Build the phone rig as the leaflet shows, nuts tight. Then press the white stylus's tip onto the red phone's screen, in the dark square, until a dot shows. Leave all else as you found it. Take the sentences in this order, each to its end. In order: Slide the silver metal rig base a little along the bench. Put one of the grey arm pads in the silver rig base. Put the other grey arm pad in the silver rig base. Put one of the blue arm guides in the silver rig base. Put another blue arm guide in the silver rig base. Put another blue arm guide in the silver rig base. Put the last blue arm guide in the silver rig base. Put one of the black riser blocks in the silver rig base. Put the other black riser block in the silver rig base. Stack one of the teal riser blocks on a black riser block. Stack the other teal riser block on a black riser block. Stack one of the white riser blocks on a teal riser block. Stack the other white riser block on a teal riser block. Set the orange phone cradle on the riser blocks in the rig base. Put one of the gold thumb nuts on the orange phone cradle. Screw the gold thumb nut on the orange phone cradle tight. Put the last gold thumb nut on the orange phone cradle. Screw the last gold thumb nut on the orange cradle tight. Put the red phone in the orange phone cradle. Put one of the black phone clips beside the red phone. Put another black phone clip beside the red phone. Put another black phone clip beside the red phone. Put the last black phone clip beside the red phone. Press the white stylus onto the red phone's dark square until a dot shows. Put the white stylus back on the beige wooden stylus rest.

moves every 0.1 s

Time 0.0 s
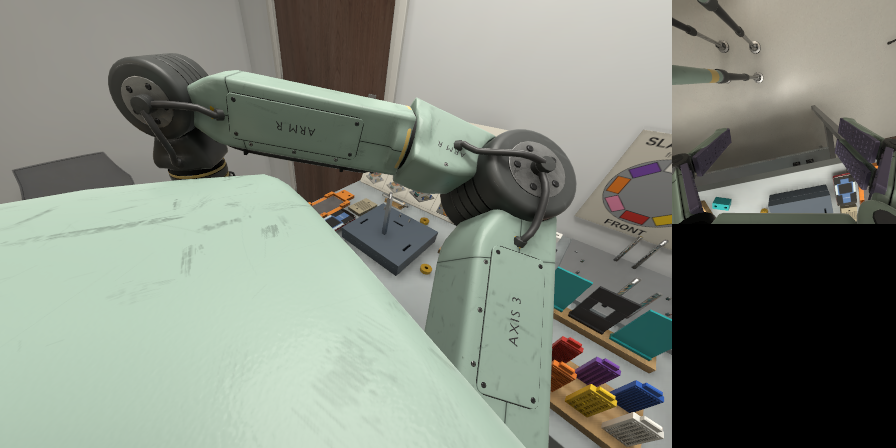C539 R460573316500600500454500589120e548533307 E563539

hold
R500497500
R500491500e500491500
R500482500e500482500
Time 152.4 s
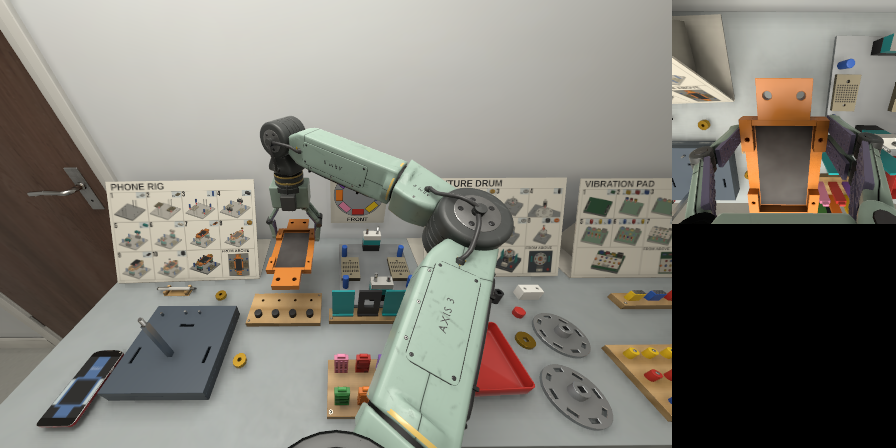C536 R479594370500600500600500500098e550552316 E500536

R561506522
R562506523
R561505523500501500500
R562506523
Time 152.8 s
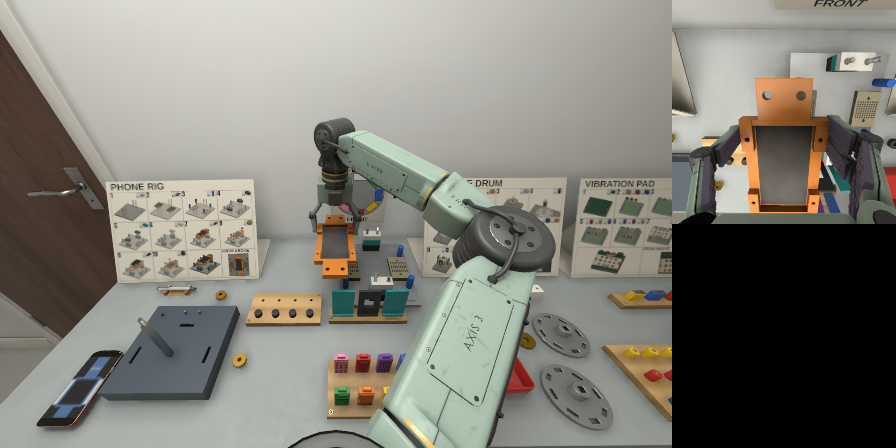C536 R501597378500600500600500500098e560556310 E500536

R561507522
R557508521
R547510517
R534513513
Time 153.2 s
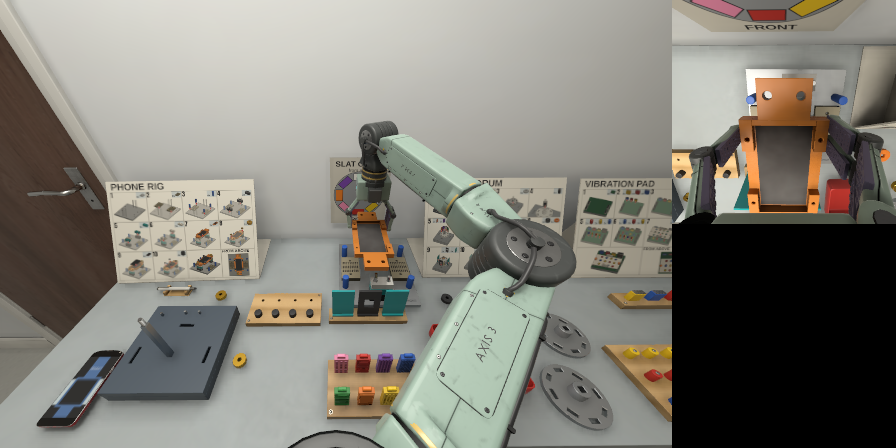C536 R526600387499600500600501499098e564559306 E500536

R516515507
R506515503
R499509500
hold
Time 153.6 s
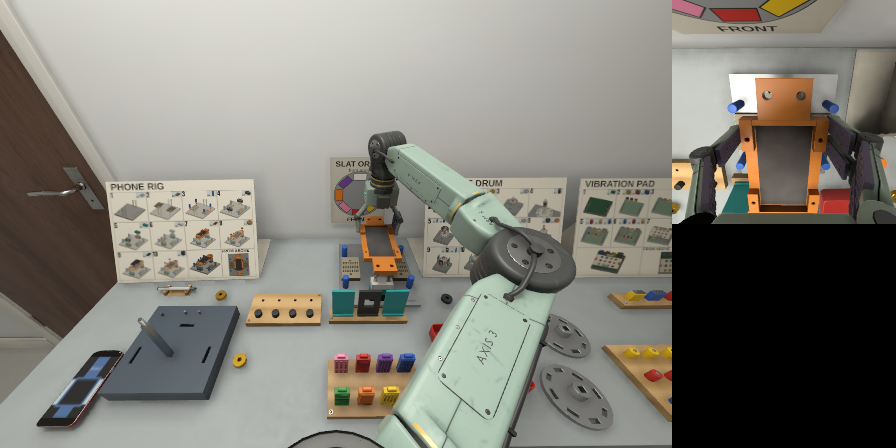C536 R532606389500600500600500499098e565562306 E500536

R499500500
hold
hold
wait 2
R499504500
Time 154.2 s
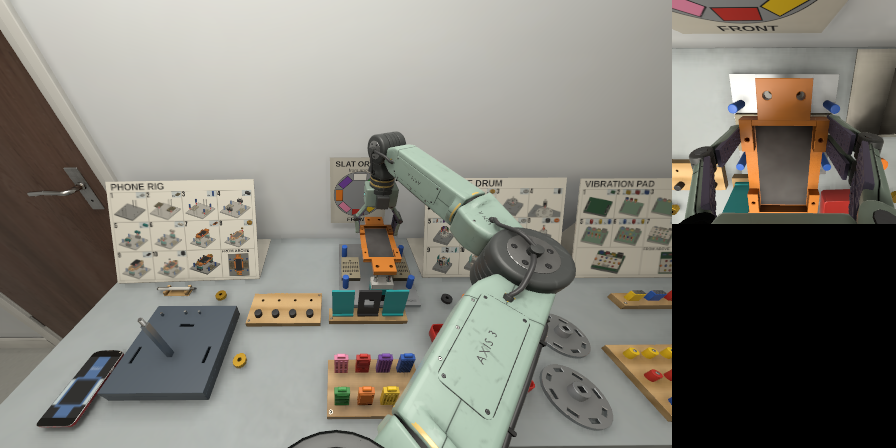C536 R532606389500600500600500499098e565562306 E500536

R499509500
R500512500
R501510500499500500500
R500509500
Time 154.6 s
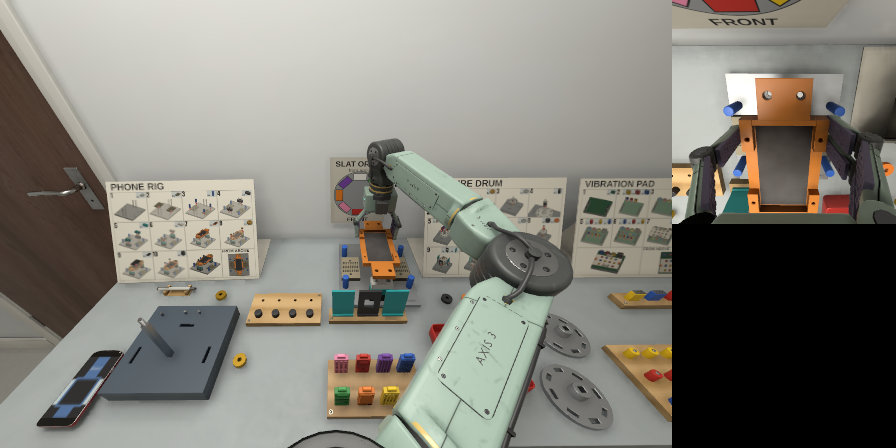C536 R532611389500600500600500499098e566564306 E500536

R499508500
R500509500
R500509500
R500510500
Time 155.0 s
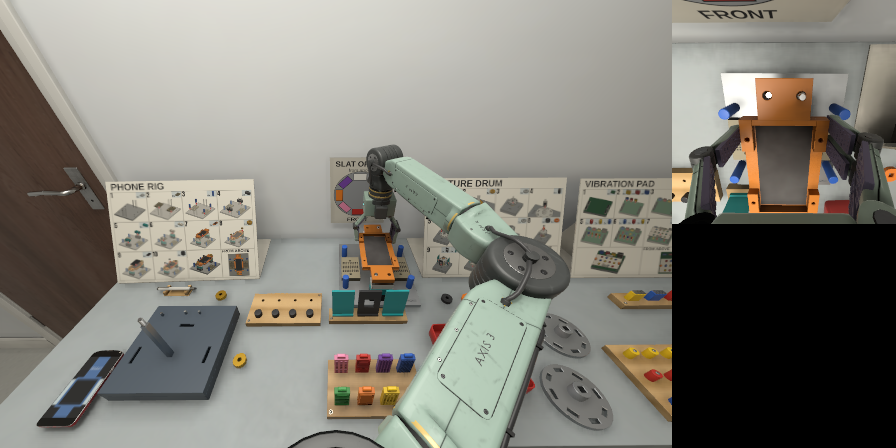C536 R532614389500600500600500499098e566565306 E500536

R500510500
R500506499
hold
hold
hold
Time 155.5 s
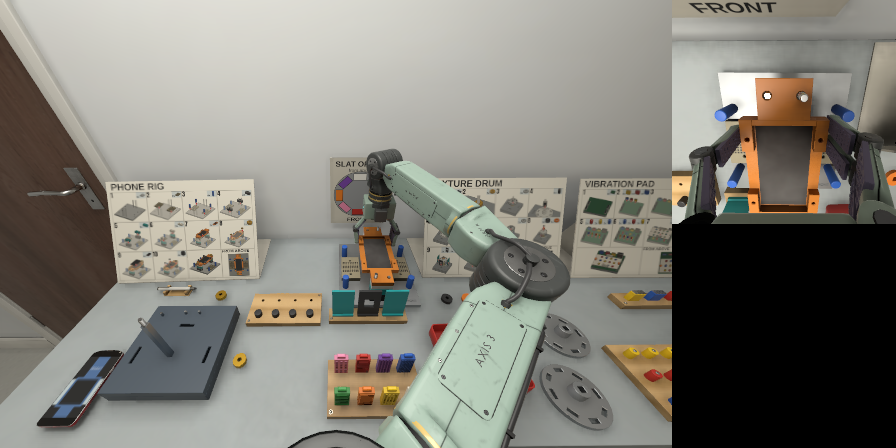C536 R532616389500600500600500499098e567567306 E500536

R500501500500500500514
R500501500500500500508
hold
hold
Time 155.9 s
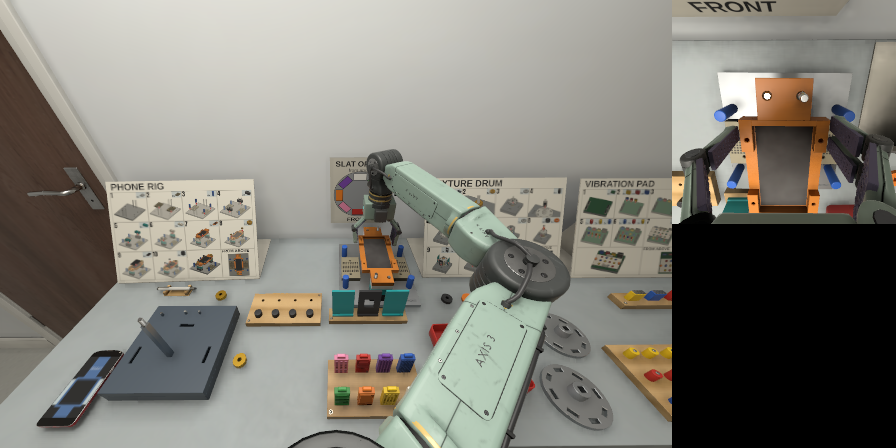C536 R532617389500600500600500499106e567567306 E500536

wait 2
R499491500
R497481500500499500460
R485476495500493500460
R471478490500487500460
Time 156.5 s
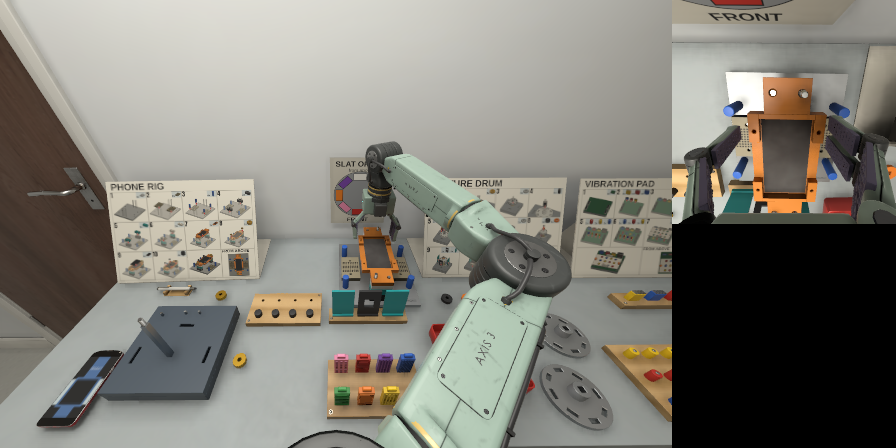C536 R530611388500600500600500503099e566564307 E500536

R455487485500481500460e492496507
R445495482500477500460e490501510
R440502481500474500460
R440504481500473500463
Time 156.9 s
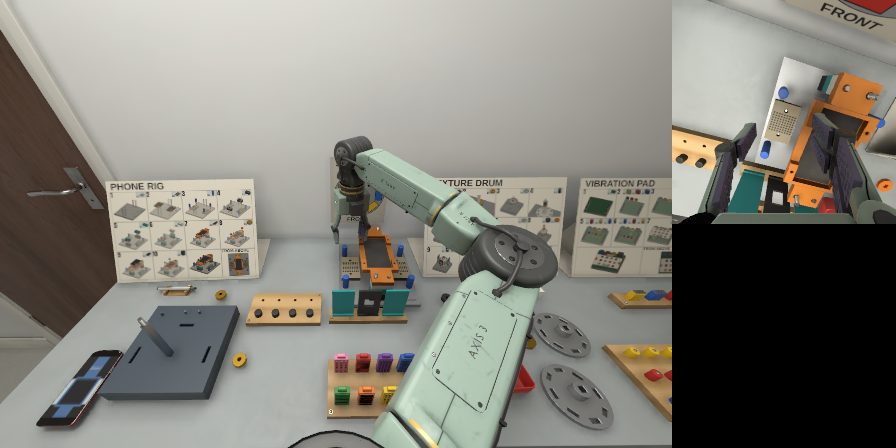C536 R509607382500600500594500533064e562563310 E500536

R439506480500473500500
R440507480499474500500
R439507479499474501500
R441507480500474501500
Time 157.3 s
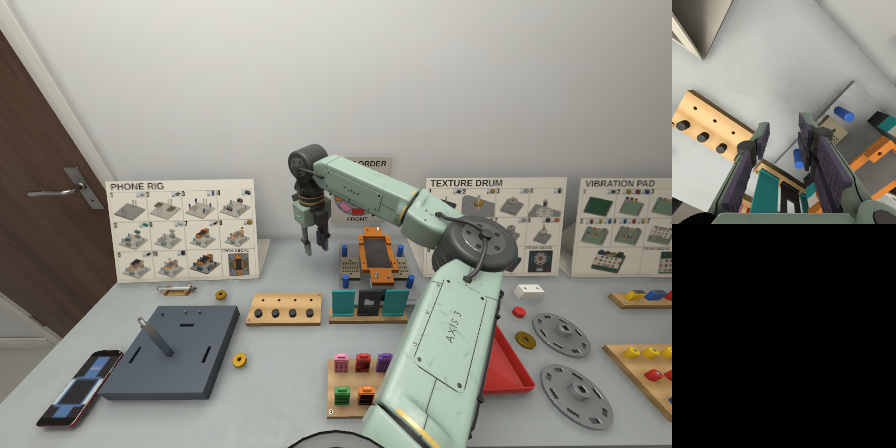C536 R484610373500600500576500566037e553563317 E500536

R439506479500473501500
R439506480500474500500
R440506480500475500500
R440506480500474501500
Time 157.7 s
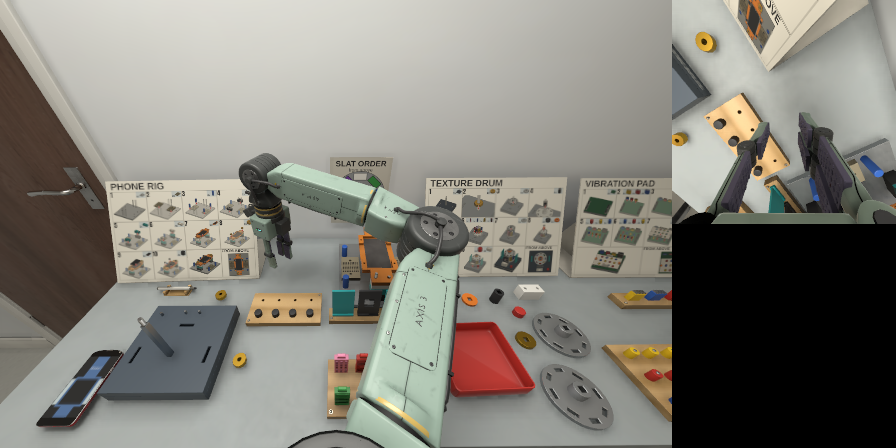C536 R460612365501600500546500589037e540564325 E500536

R438506479500473501500e455507519
R441506481500474500500
R443507481500475500500
R448508482500478501500
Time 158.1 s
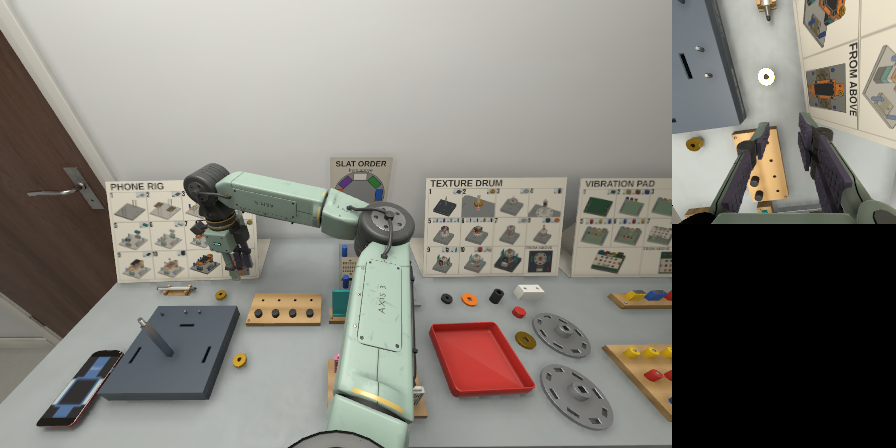C536 R435615357501600500510500599037e521566332 E500536

R458510485500482501500
R470512490500487501500
R485515495
R495515498500498500500
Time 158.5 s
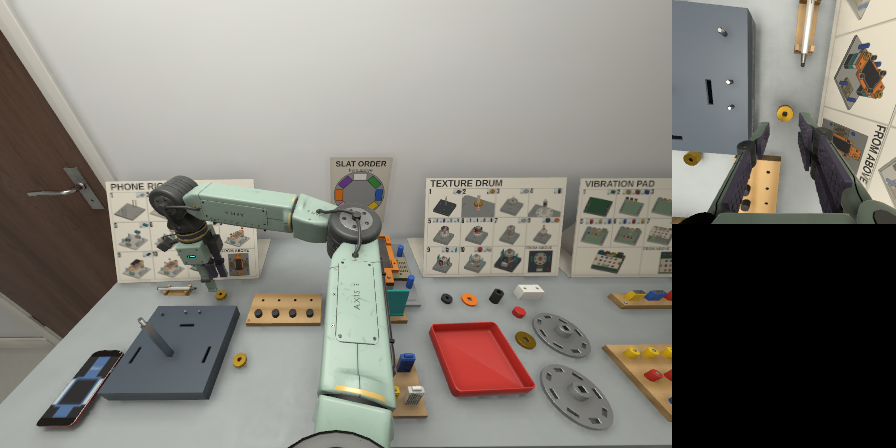C536 R421620352500600500491500600037e510569334 E500536

R500510500
hold
hold
hold
hold
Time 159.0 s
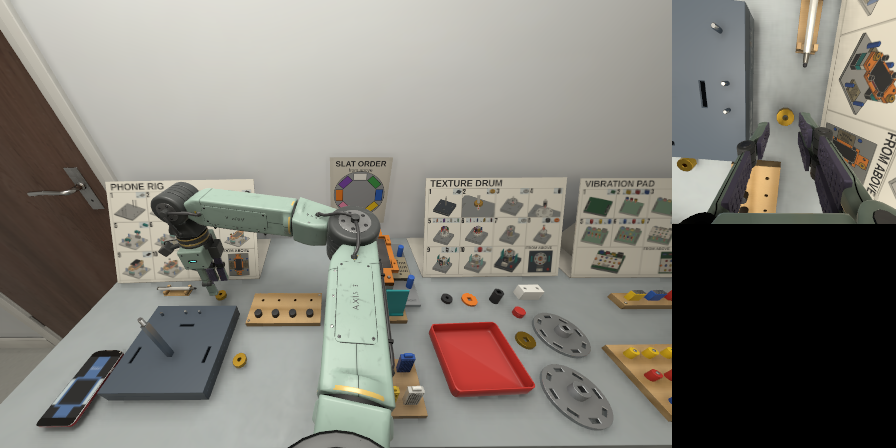C536 R421623352500600500491500600037e510570335 E500536

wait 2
R499507501500501500500
R498515502500502500500
R498520502
R499520501
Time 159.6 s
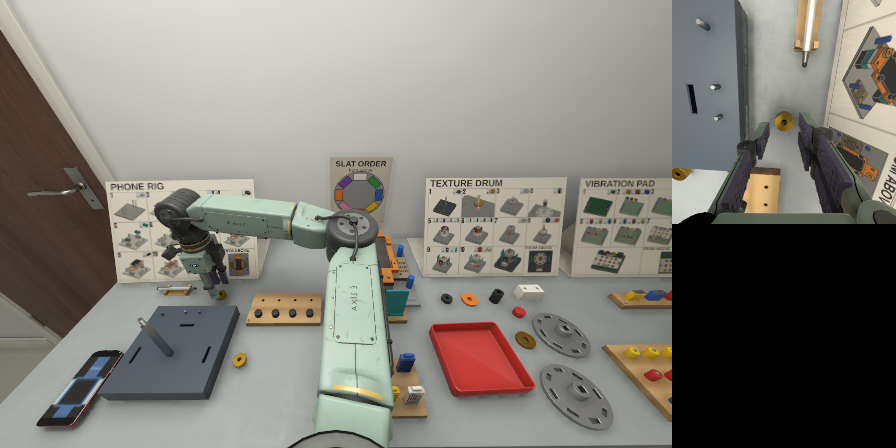C536 R421628353500600500492500600037e509572335 E500536

R500517500
R500514499
R500507500
hold
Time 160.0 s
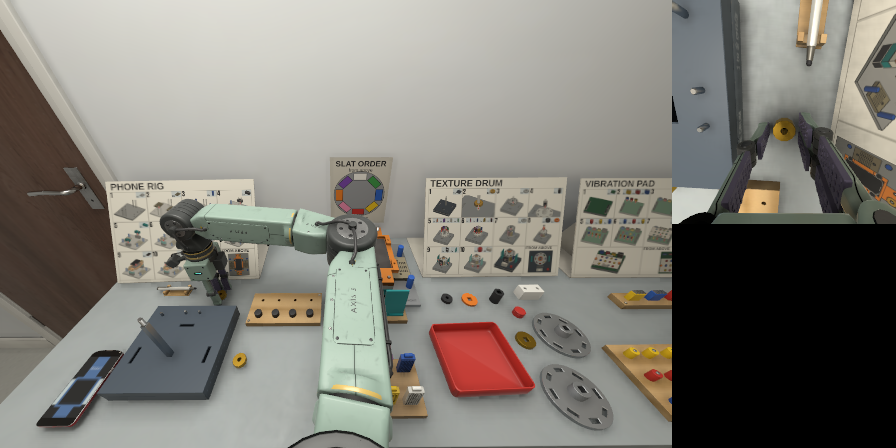C536 R421633353500600500492500600037e509575335 E500536

hold
hold
R500500500500501500483
hold
hold
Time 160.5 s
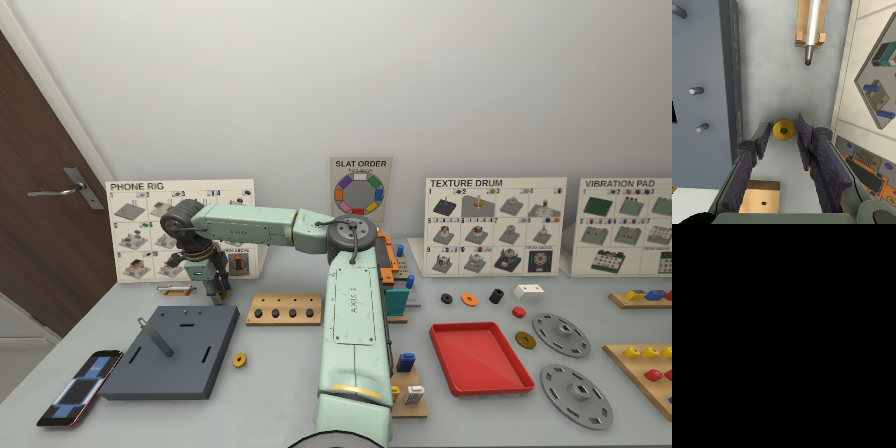C536 R421633353500600500493500600033e509575335 E500536

hold
hold
hold
hold
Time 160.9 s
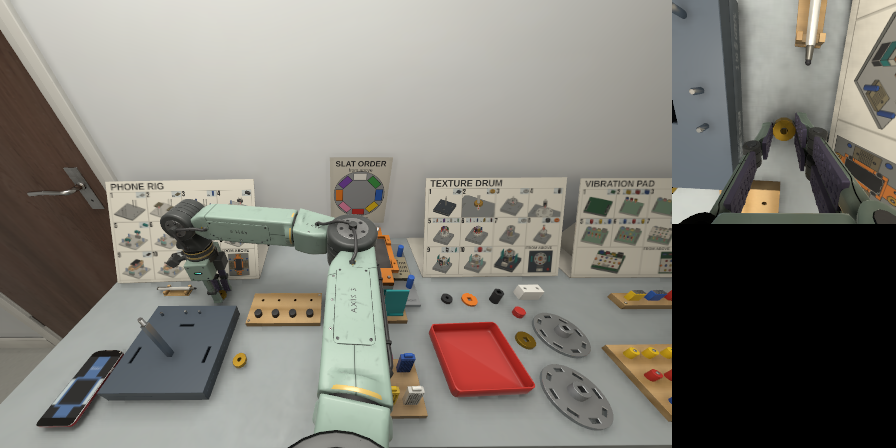C536 R421633353500600500493500600027e509575335 E500536

hold
hold
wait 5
R502495501500499500500
R506486503500497500500
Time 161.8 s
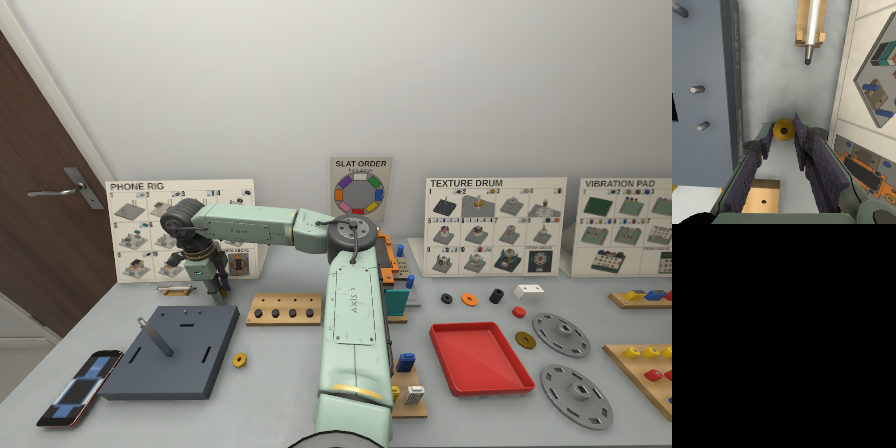C536 R421632353500600500492500600027e510575335 E500536

R518478508500493500500
R533476514500488500500
R547479519500483500500
R555481523500480500500e544498490
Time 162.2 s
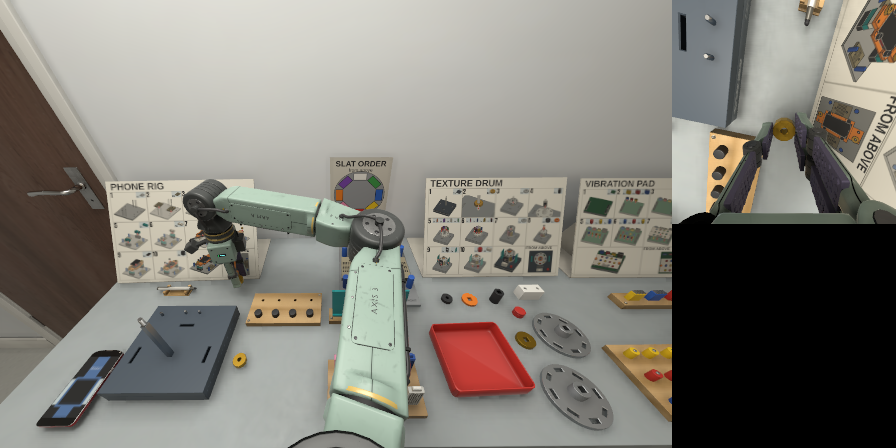C536 R436623359500600501473499596027e520571333 E500536

R559483524499478500500
R560483525499478499500
R560482525500478499500
R560483524500478499500
